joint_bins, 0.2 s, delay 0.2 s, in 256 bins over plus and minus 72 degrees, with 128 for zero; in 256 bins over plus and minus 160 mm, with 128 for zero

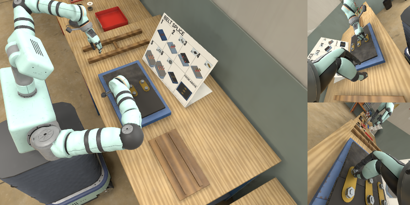R joints 108 55 -87 118 100 -42 24, 444 18 909, 1 6 -100, 24 97 6, 0, tips 5 31 104, 15 46 106, 6 37 54. L joints 119 106 -93 125 143 -63 -10, 426 247 1000, 0 -1 -100, -43 90 -1, 17, tips 13 -19 104, 13 -61 105, 6 -36 62. Torso joints 156. Base. Camera 287 -716 1887, 25 50 -83, 90 -44 0

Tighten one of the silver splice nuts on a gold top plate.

128 128 128 128 128 128 128 57 128 127 128 128 128 127 128 128 128 128 128 128 128 128 128 128 55 128 128 128 128 128 128 128 128 128 128 128 128 128
